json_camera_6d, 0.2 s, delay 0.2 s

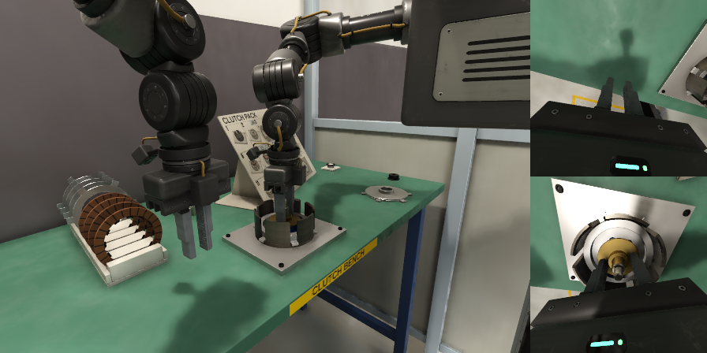R 45 86 640, 4 96 29, 42 -28 86, 41. L -101 102 423, 4 96 29, 66 -25 71, 19. Base. Camera 328, -4 -96 -29
{"right": {"position": [0.045, 0.086, 0.640], "rotation": [-0.907, -0.086, 0.413, 0.420, -0.280, 0.863], "gripper": 0.041}, "left": {"position": [-0.101, 0.102, 0.423], "rotation": [-0.754, -0.161, 0.637, 0.656, -0.246, 0.714], "gripper": 0.019}, "base": [0.000, 0.000, 0.000]}

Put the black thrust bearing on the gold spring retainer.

{"right": {"position": [0.044, 0.076, 0.637], "rotation": [-0.906, -0.085, 0.414, 0.421, -0.280, 0.863], "gripper": 0.048}, "left": {"position": [-0.101, 0.103, 0.423], "rotation": [-0.754, -0.161, 0.637, 0.656, -0.246, 0.714], "gripper": 0.019}, "base": [0.000, 0.000, 0.000]}
